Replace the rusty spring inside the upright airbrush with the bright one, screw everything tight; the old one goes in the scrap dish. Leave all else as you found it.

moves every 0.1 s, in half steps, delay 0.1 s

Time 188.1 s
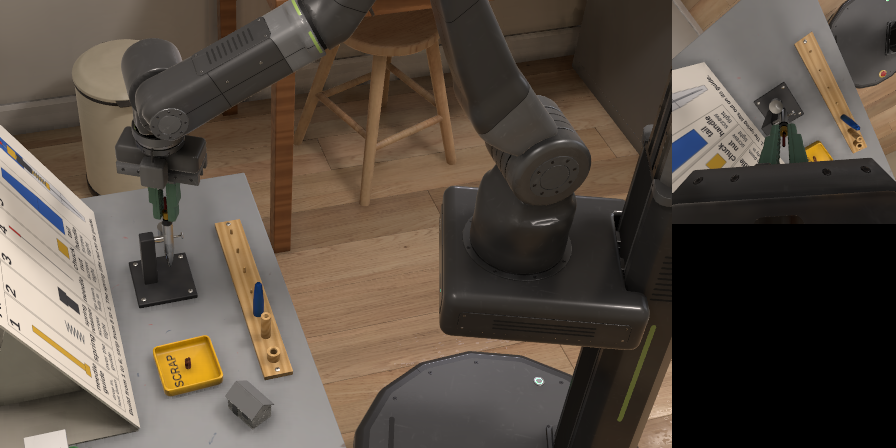C543 R451762534500600500596500472010e527651540

R502500501500564500507
R502500501500524500500
hold
hold
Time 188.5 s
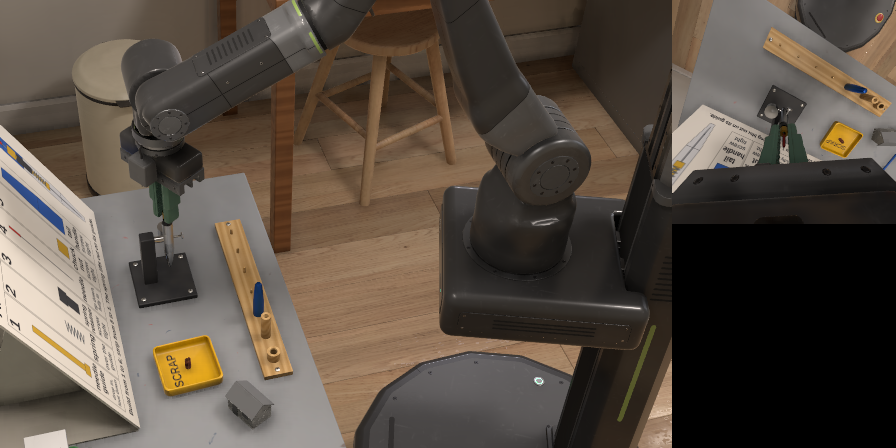C543 R451762534500600500577500437013e527651540

hold
R502498501499492502500
R502498501499452502500
R504498502500412500500
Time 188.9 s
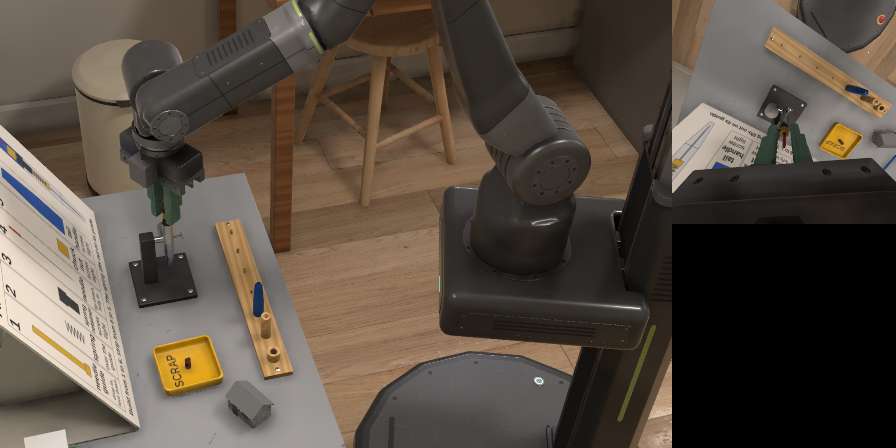C543 R451762534500600500581500442017e527651540

R502498501500392500500
R502498501500388500500
R502498501500388500500
R503498499500388500500
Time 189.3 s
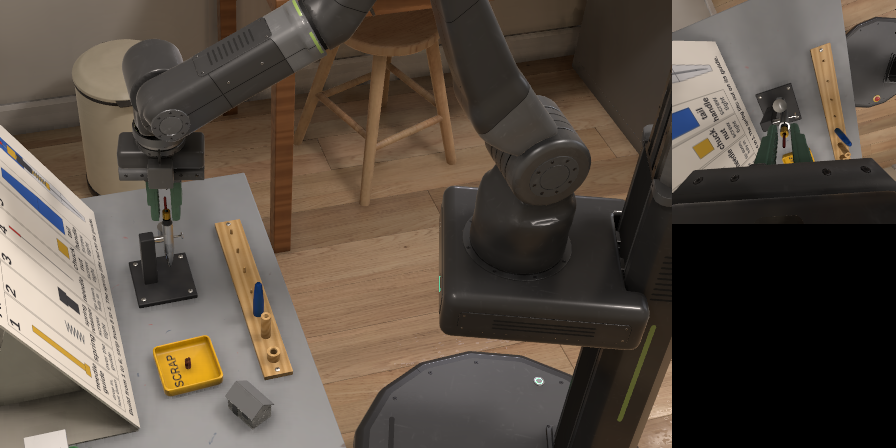C543 R451762534500600500598500517017e527651540

R503498499500388500500
R502498501500388500500
R502498501500388500500
R502498501500388500500
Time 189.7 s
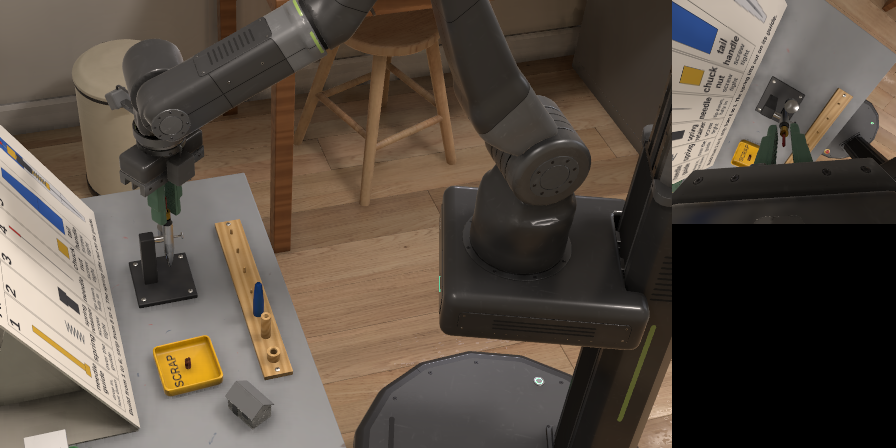C543 R451762534500600500553500585017e527651540

R502498501500388500500
R502498501500388500500
R502500501500388500500
R504500502500388500500
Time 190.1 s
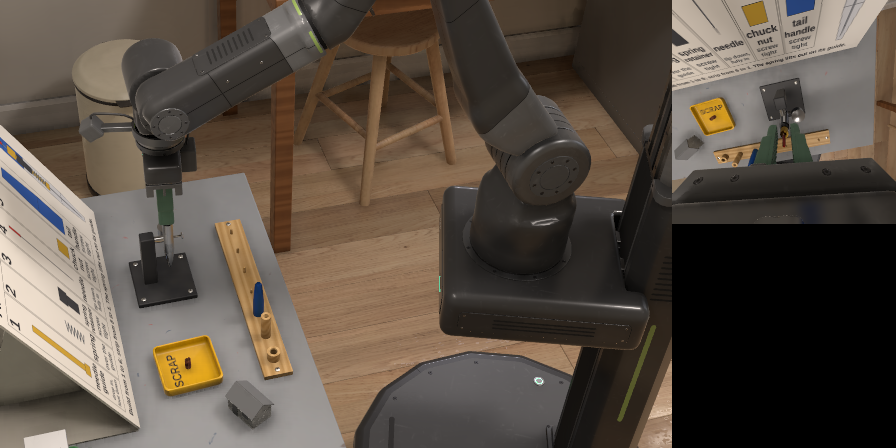C543 R451762534500600500473500596017e527651540

R504498502500388500500
R504498502500388500500
R502498501500388500500
R502498501500388500500
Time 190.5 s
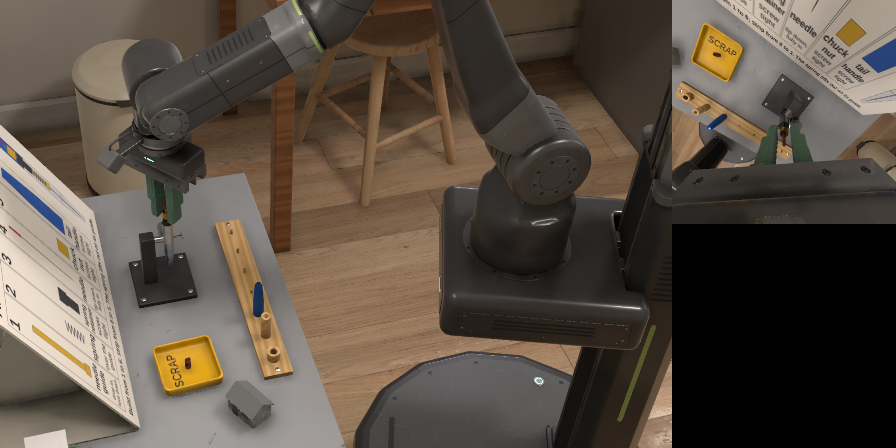C543 R451762534501600500411501545017e527651540

R502498501499388502500
R502498501499390502500
R502498501500390500500
R502498501500388500500
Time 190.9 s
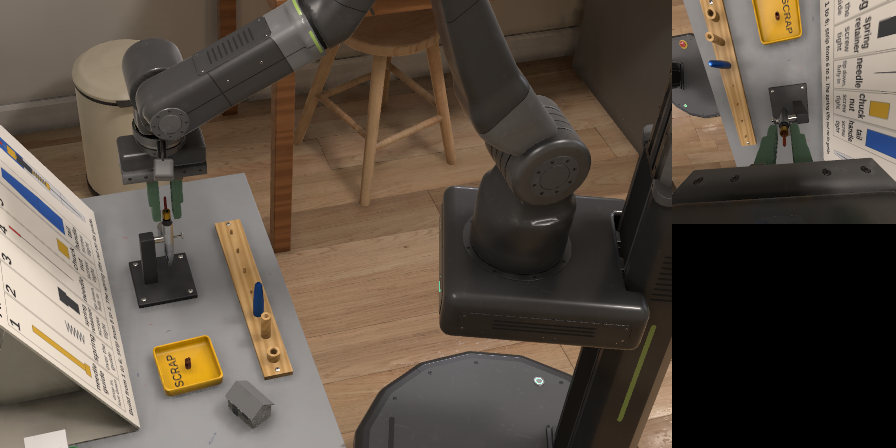C543 R451762534500600500406500465017e527651540

R503498499499388502500
R503498499499396502500
R502498501500434500500
R502500501500476500500
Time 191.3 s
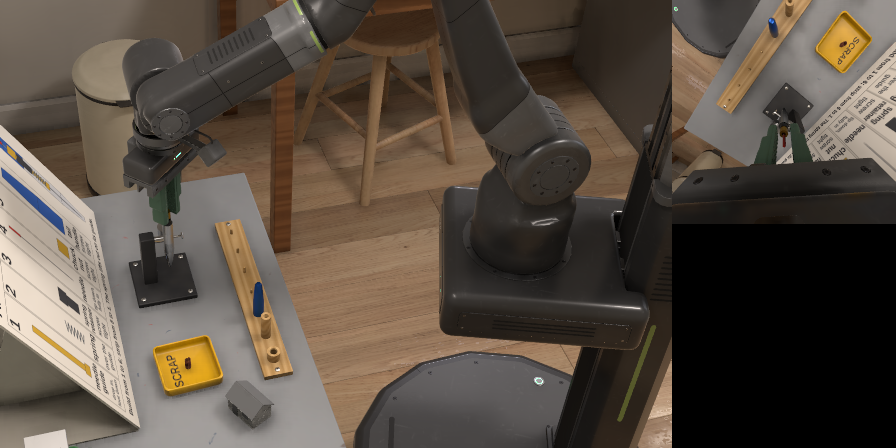C543 R451762534500600500458500409017e527651540

hold
R502498501500500500483
hold
hold
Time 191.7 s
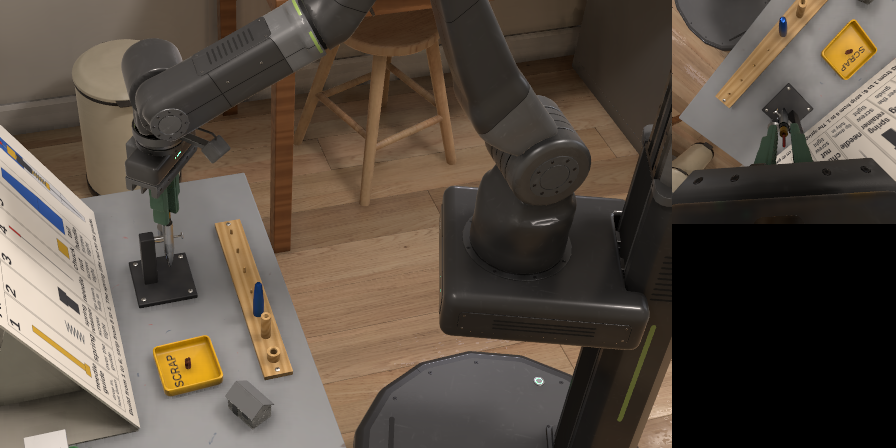C543 R451762534500600500462500407017e527651540

hold
hold
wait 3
R502498501500546500500
R502498501500592500500
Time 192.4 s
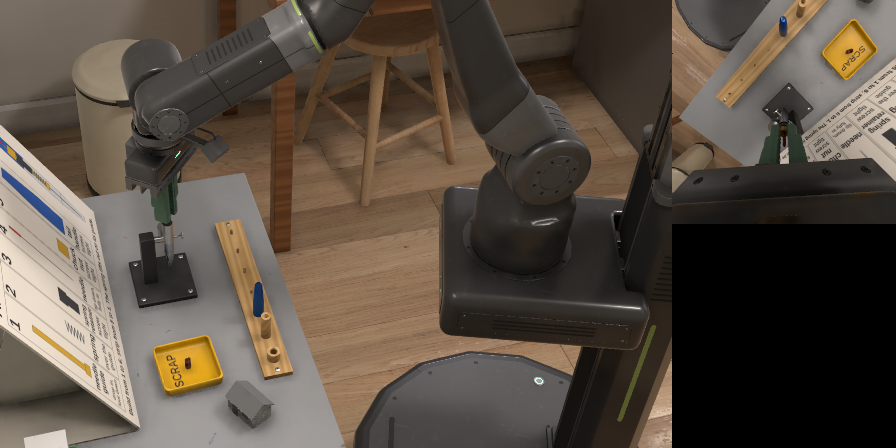C543 R451762534501600500462500408009e527651540

R504498502502610501500
R504498502502612501500
R504498502500612500500
R504498500500612500500
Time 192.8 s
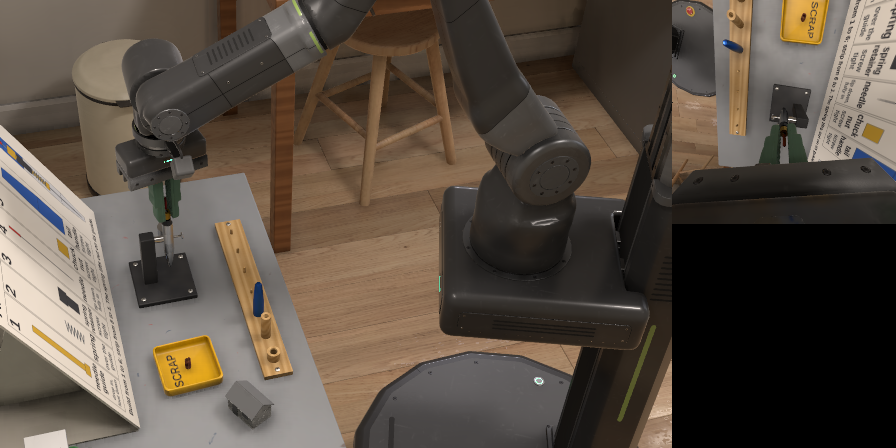C543 R451762534500600500409500458009e527651540

R504498500500612500500
R504498500500612500500
R504498500500612500500
R504498500499612497500
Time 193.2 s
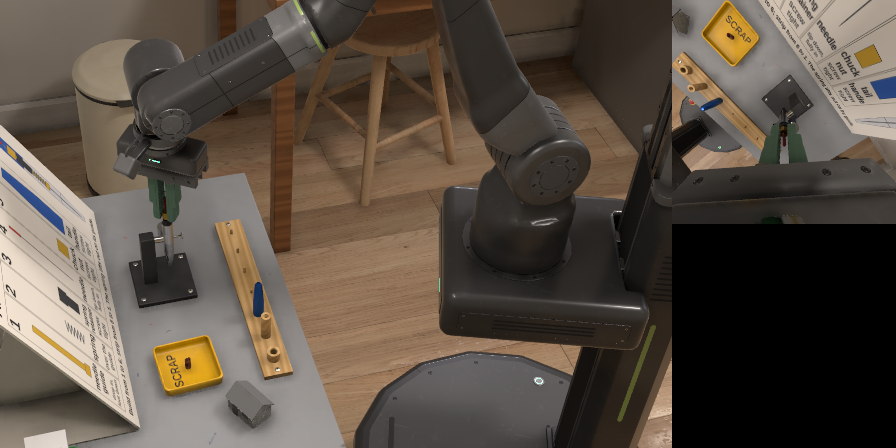C543 R451762534499600500408499539009e528651540

R504498500498612499500
R504498500500612500500
R503498499500612500500
R503498499498612499500
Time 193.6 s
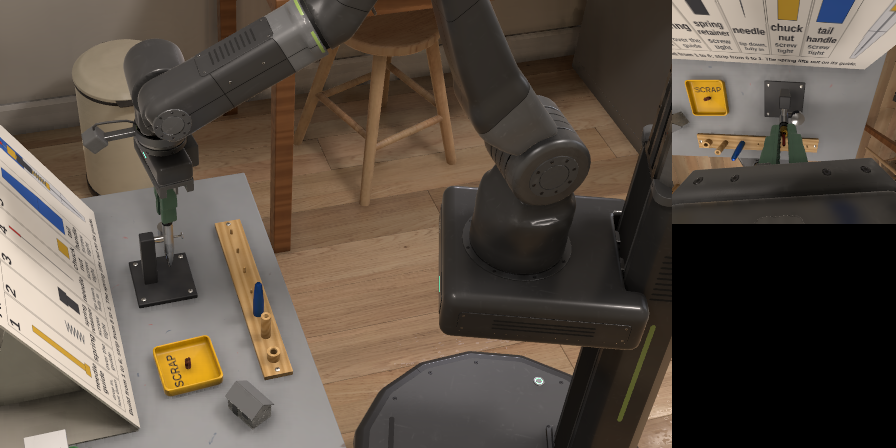C543 R451762534499600500467499594009e528651540

R503498499498612499500
R503498499498612499500
R503498499500612500500
R503498499500612500500
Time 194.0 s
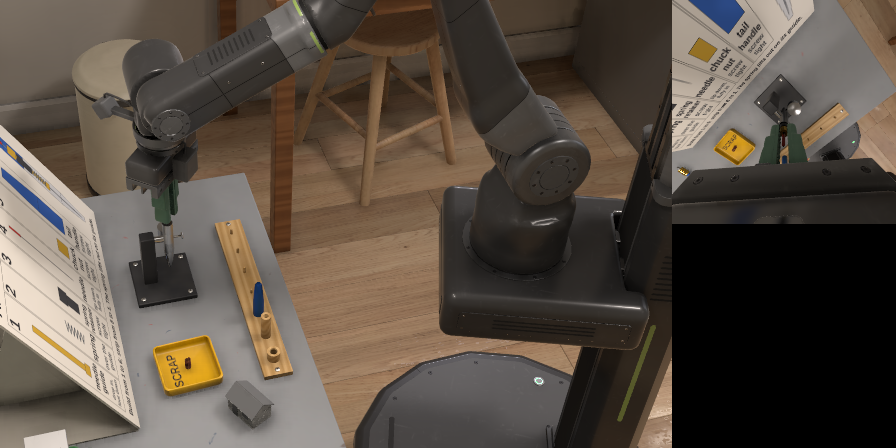C543 R451762534500600500548500588009e527651540

R503498499500612500500
R503498499500612500500
R503498499499612502500
R503498499499612502500
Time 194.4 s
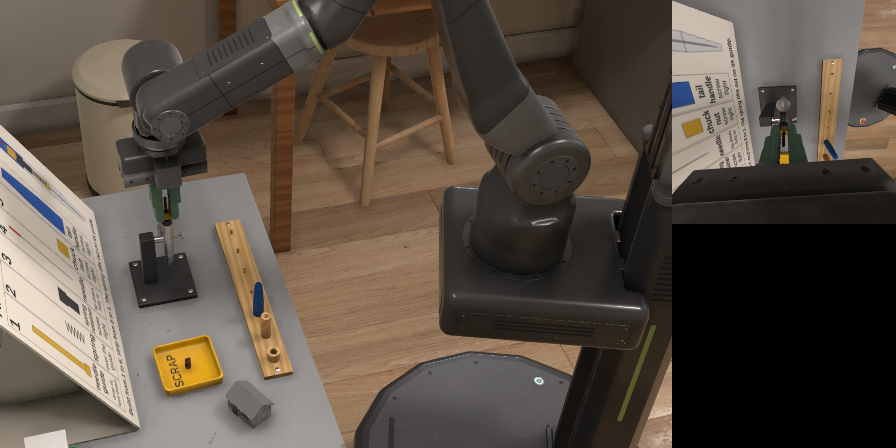C543 R451762534500600501597500523009e527651540

R502498501498612499500
R502498501498604499514
R502498501500566500507
hold
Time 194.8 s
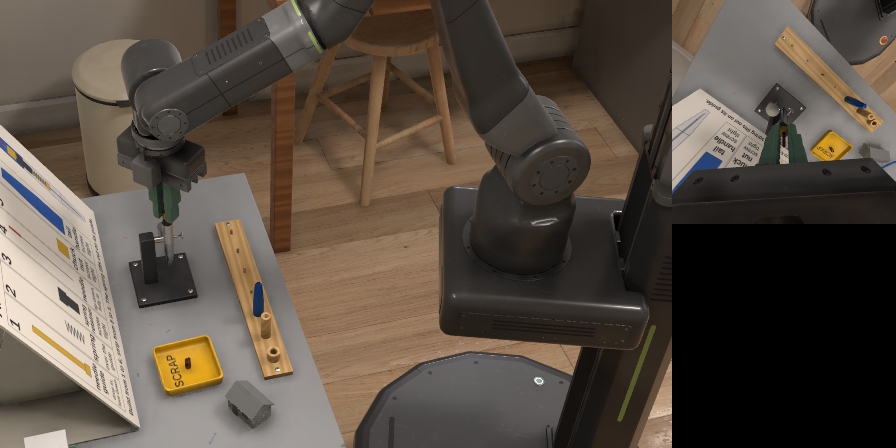C543 R451762534501600500584499446009e527651540

hold
hold
hold
R502500501500492500500
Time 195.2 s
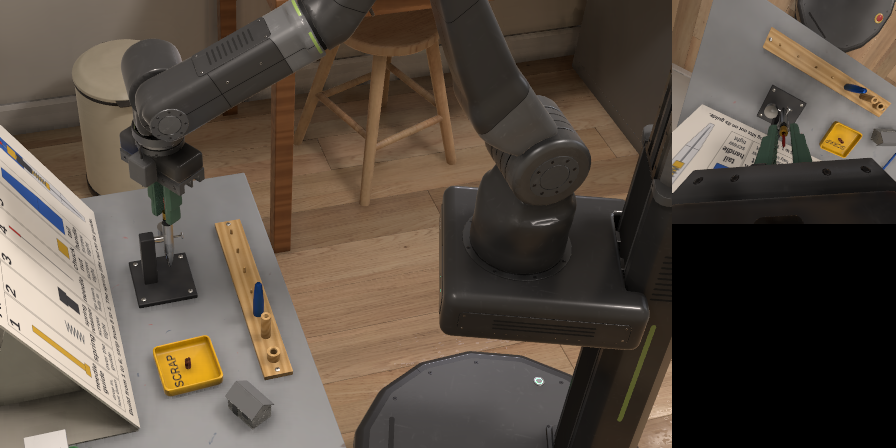C543 R451762534500600500578500437016e527651540

R503500499500454500500
R503498499499412502500
R502498501499392502500
R504498502500388500500
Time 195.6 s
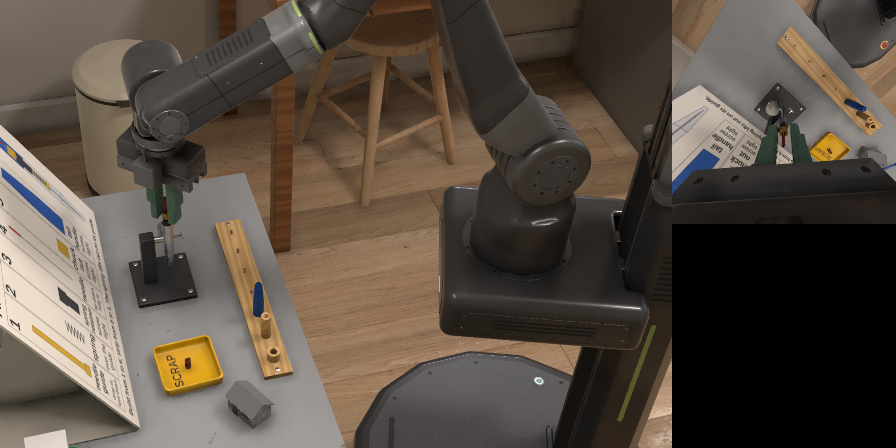C543 R451762533500600500594500466016e527651540

R502498501500388500500
R502498501500388500500
R502498501500388500500
R502498501500388500500
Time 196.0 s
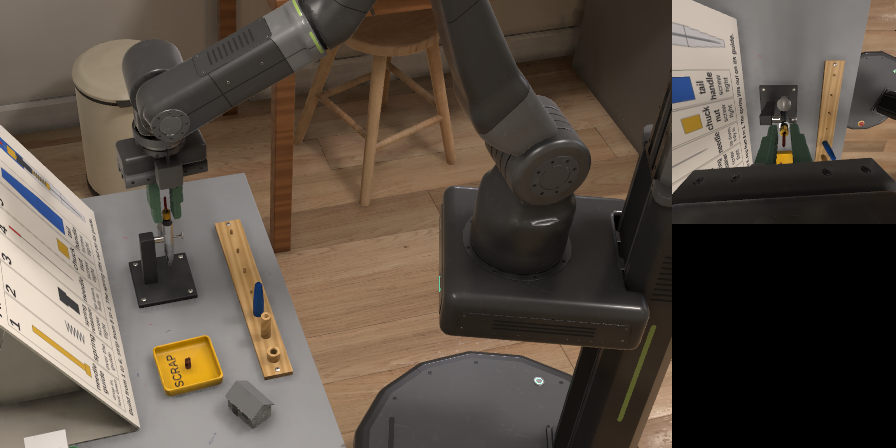C543 R451762534500600500588500547016e527651540

R502498501500388500500
R502500501500388500500
R504500502500388500500
R504498502500388500500
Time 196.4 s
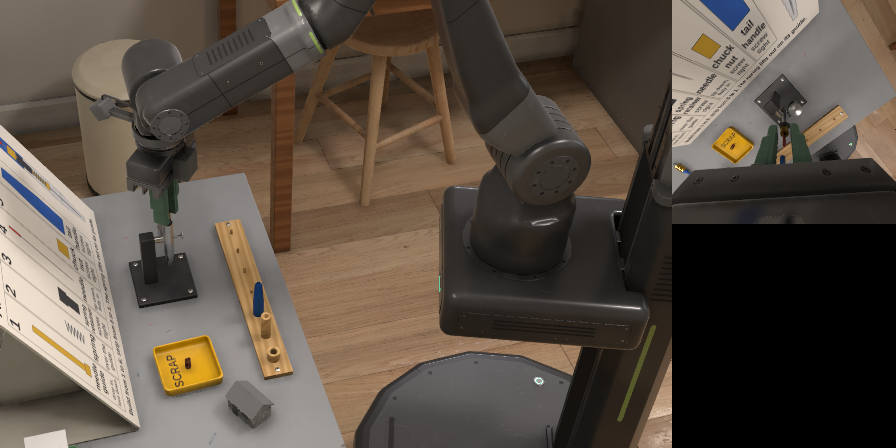C543 R451762534500600500525500597016e527651540

R502498501500390500500
R502498501500390500500
R502498501500388500500
R502498501500388500500
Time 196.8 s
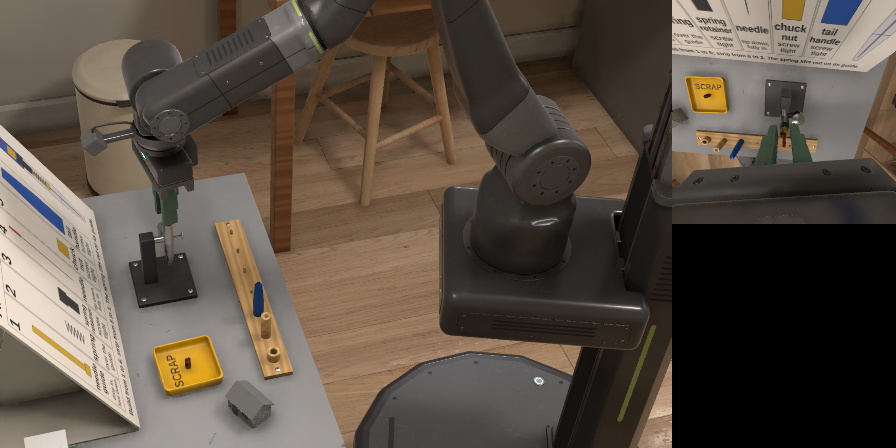C543 R451762534500600500445500584016e527651540

R502498501500388500500
R502498501500388500500
R502498501499388502500
R503498499499388502500
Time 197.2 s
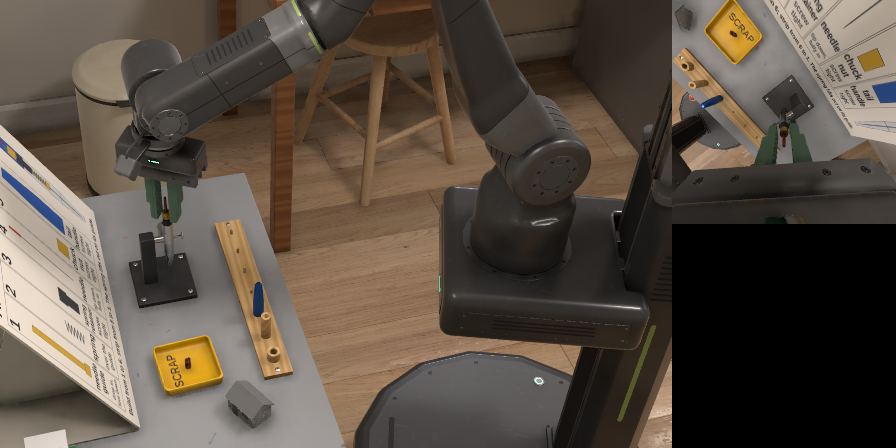C543 R451762534501600500401500516016e527651540

R504500502500388500500
R502500501500388500500
R502498501500388500500
R502498501500396500500
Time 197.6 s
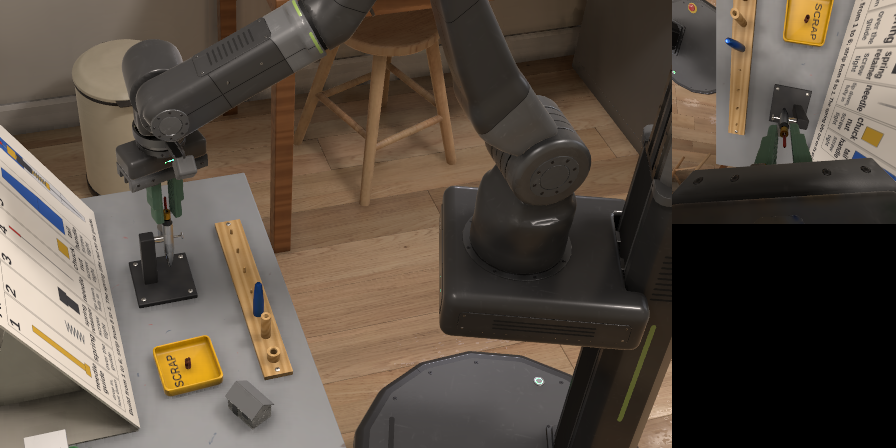C543 R451762534500600500422500437016e527651540

R504498502500434500500
hold
R502498501499496502500
R502498501499500502484
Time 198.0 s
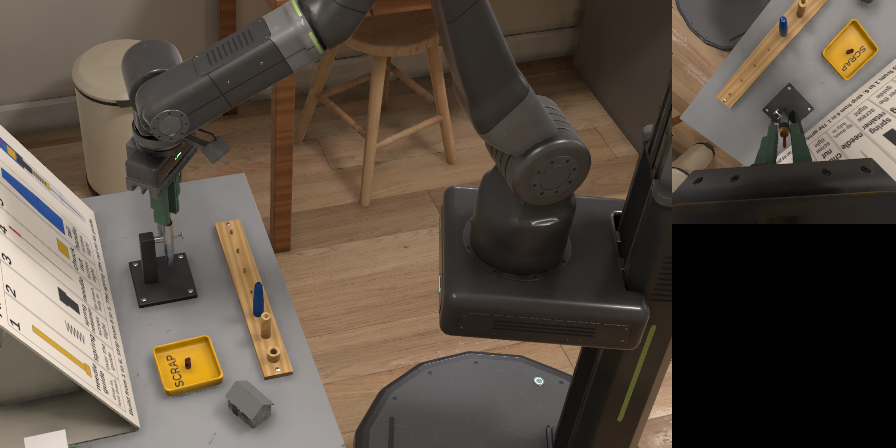C543 R451762534500600500462500408016e527651540

R502498501
hold
hold
hold
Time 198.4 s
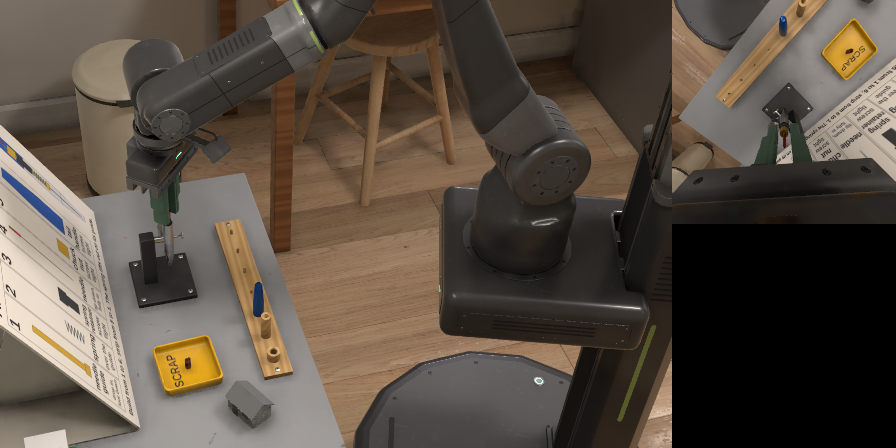C543 R451762534500600500462500408015e527651540

hold
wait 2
R502498501500546500500
R502498501500592500500
R502498501500610500500
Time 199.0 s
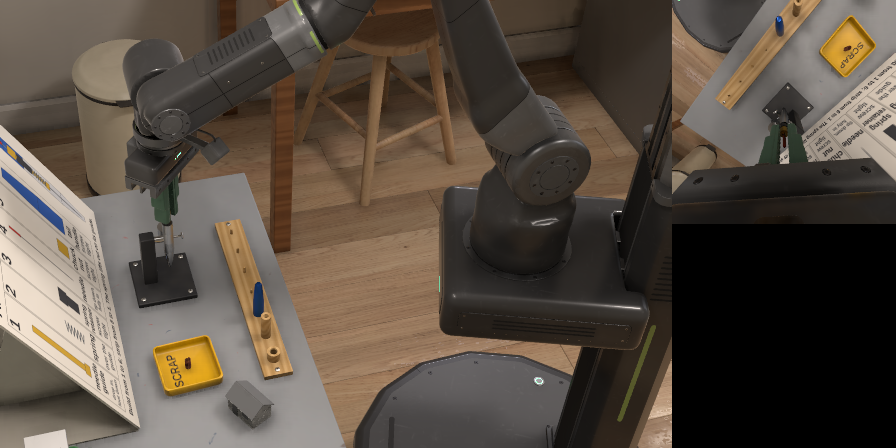C543 R451762534500600500450500413010e527651540

R502498501500612500500
R502498501500612500500
R502498501500612500500
R502498501500612500500
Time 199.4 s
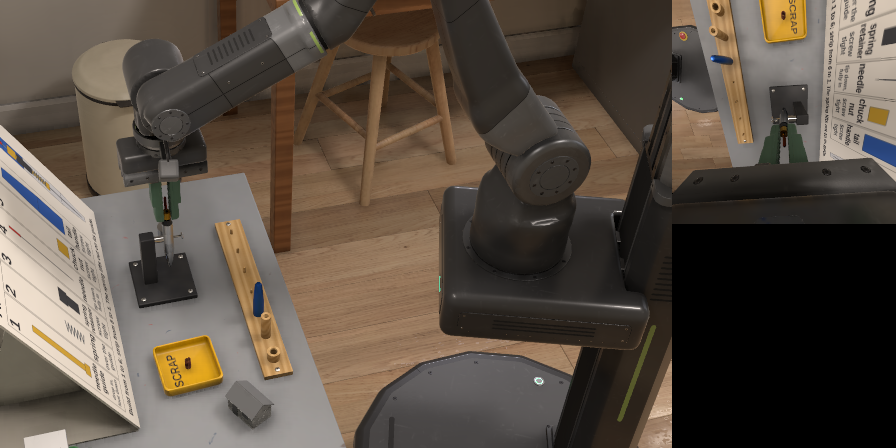C543 R451762534500600500402500478010e527651540

R502498501500612500500
R502498501500612500500
R502498501500612500500
R502498501500612500500
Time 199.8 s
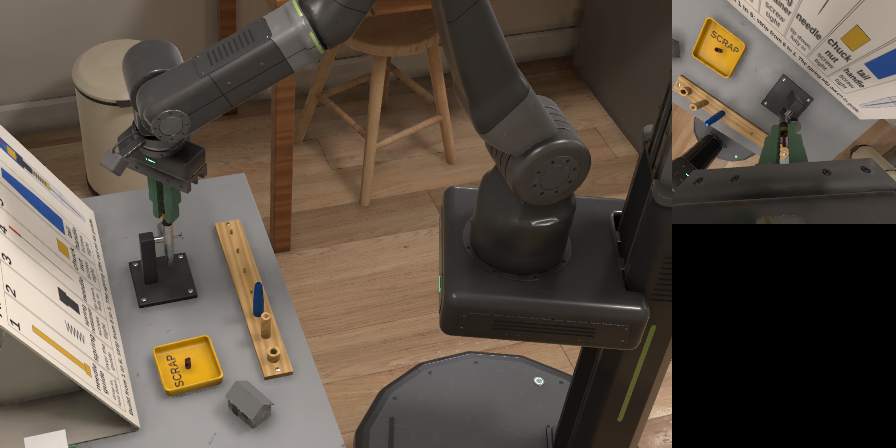C543 R451762534500600500418500557010e527651540

R502498501500612500500
R502498501500612500500
R502498501499612502500
R503498499499612502500
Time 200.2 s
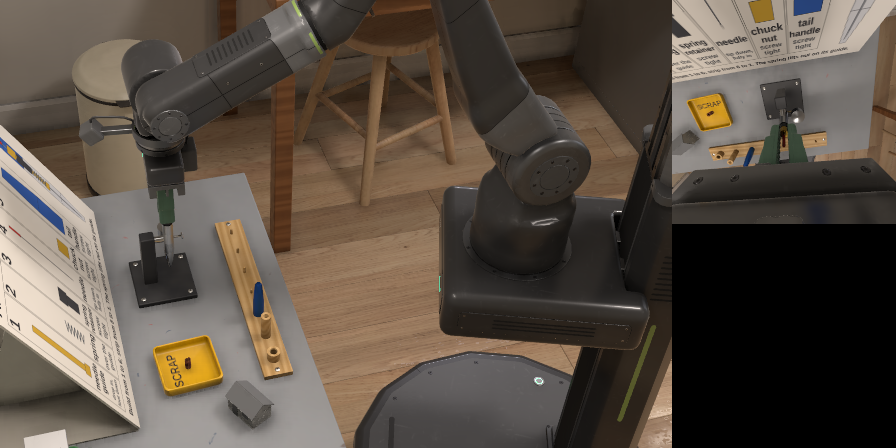C543 R451762534500600500487500599010e527651540

R503498499500612500500
R503498499500612500500
R502498501500612500500
R502498501499612502500
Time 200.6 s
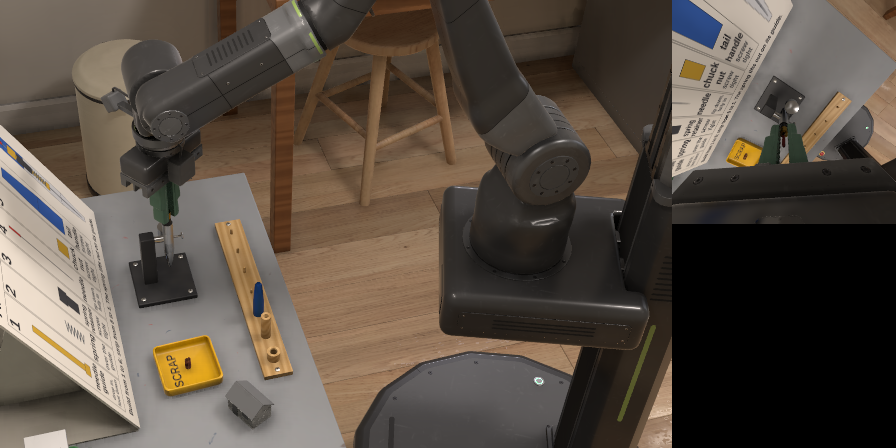C543 R451762534500600501565499576010e527651540

R502498501499612502500
R503498499500612500500
R503498499500612500500
R503498499500612500500
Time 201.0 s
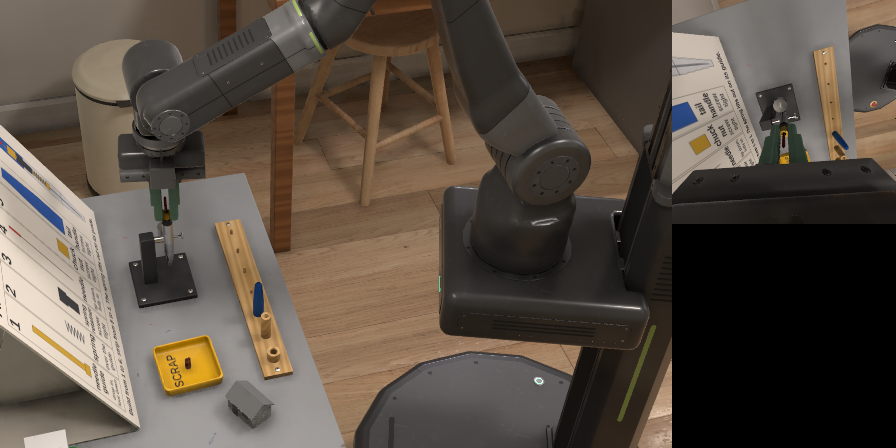C543 R451762534500600500600500503010e527651540

R503498499499604502514
R503498499500564500507
R503498499500524500500
hold
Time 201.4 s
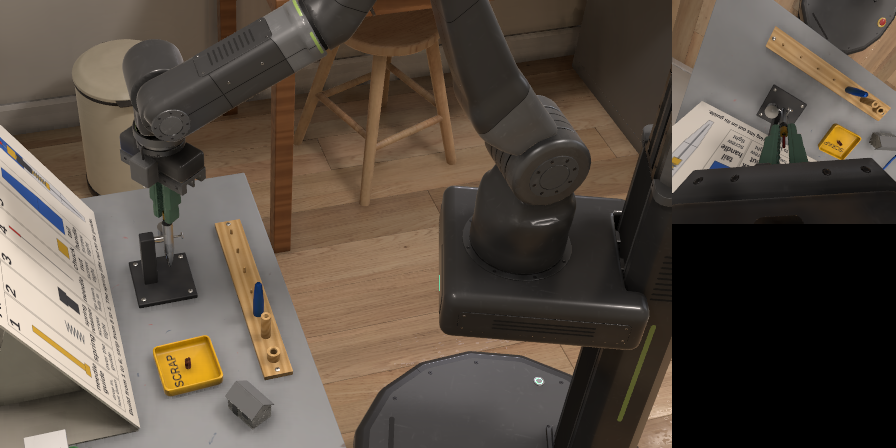C543 R451762534500600500579500439018e527651540

hold
hold
R501500503500492500500
R501500503500456500500
